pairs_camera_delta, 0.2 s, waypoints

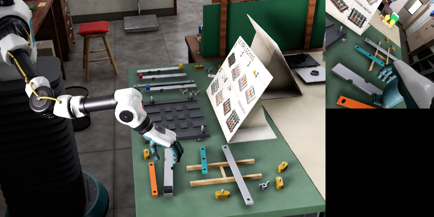R 11 160 1290, 6 86 51, 100 -4 -5, 41, tips 15 19 124, 21 74 125, 4 74 125, -12 75 122, -27 78 109. Base. Camera 877, -5 -86 -51

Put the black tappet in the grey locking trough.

position x=+1 y=+16 z=+10 thumb thumb_x=+0 thumb_y=+0 thumb_z=+0 index index_x=+0 index_y=+0 index_z=+0 middle middle_x=+0 middle_y=+0 middle_z=+0 ring ring_x=+0 ring_y=+1 ring_z=+0 little little_x=+0 little_y=+0 little_z=+0
